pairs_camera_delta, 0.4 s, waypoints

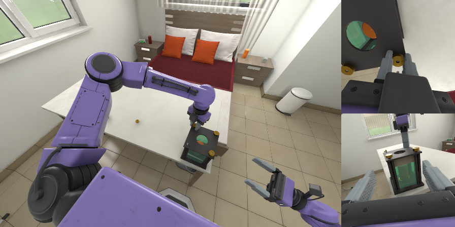R 330 229 463, -77 -51 37, 63 -60 49, 94. L 128 62 604, 0 63 77, -66 -58 47, 24. Base. Camera 692, 0 -63 -77

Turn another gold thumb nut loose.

R: position x=+0 y=+0 z=+0 | L: position x=+0 y=+0 z=+0 rotation rx=+0.0 ry=-7.6 rz=-9.3 grip=-3 | base forward=+0 left=+0 turn_left=+0.0
